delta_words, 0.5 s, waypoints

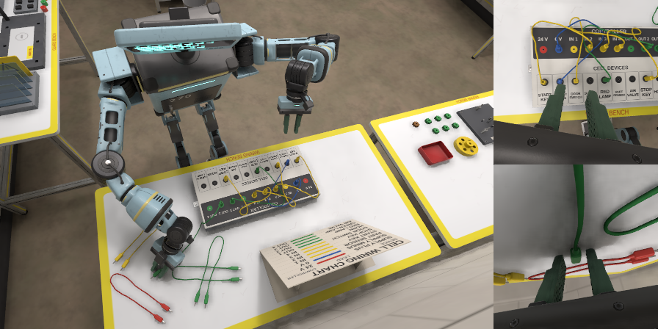R -254 1037 95, -43 72 -55, 79 0 -62, 28. L 215 774 556, 3 90 -43, -100 0 -7, 28. Base. Camera 1056, 6 88 46, 100 -7 0

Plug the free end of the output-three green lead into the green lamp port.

R left 1 down 2 near 2 tipaway 0 close 28 B500500500
